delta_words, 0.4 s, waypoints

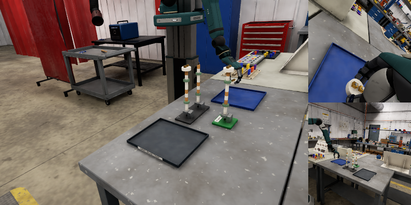R 427 391 1084, 0 100 -1, 50 -1 -87, 34, tips 15 22 124, 21 71 125, 4 71 125. Base. Camera 473, -3 42 91, 100 8 0

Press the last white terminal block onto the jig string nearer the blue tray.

R up 63 tipaway 0 close 15t501513498i500492499m500496499 B500500500
